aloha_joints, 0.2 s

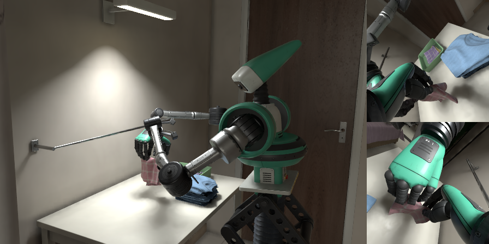R joints 87 21 -81 71 107 -64 -44, 545 36 1010, 1 3 -100, 5 100 3, 0, tips 15 36 125, 21 51 126, 4 50 126, -13 47 122, -28 49 109. L joints 50 32 -38 107 -104 82 136, 464 38 1009, 22 -6 -97, 5 100 -5, 0, tips 13 -37 125, 21 -54 126, 4 -50 127, -12 -47 121, -27 -49 109. Torso joints 294. Base. Camera -242 1321 1414, 42 -90 -15, -91 -42 1
[0.868, 0.552, -0.666, 1.873, -1.823, 1.437, 2.375, 0.00, 0.013, -0.037, 0.125, 0.021, -0.054, 0.126, 0.004, -0.050, 0.127, -0.012, -0.047, 0.121, -0.027, -0.049, 0.109, 1.520, 0.374, -1.408, 1.234, 1.861, -1.116, -0.762, 0.00, 0.015, 0.036, 0.125, 0.021, 0.051, 0.126, 0.004, 0.050, 0.126, -0.013, 0.047, 0.122, -0.028, 0.049, 0.109, 0.294, 0.000, 0.000, 0.000]

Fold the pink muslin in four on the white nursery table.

[0.872, 0.490, -0.691, 1.854, -1.876, 1.434, 2.399, 0.00, 0.016, -0.056, 0.118, 0.020, -0.044, 0.122, 0.004, -0.042, 0.123, -0.012, -0.048, 0.122, -0.027, -0.049, 0.109, 1.503, 0.431, -1.398, 1.266, 1.868, -1.129, -0.789, 0.00, 0.017, 0.055, 0.118, 0.020, 0.041, 0.121, 0.005, 0.045, 0.123, -0.013, 0.048, 0.122, -0.028, 0.049, 0.109, 0.295, 0.000, 0.000, 0.000]
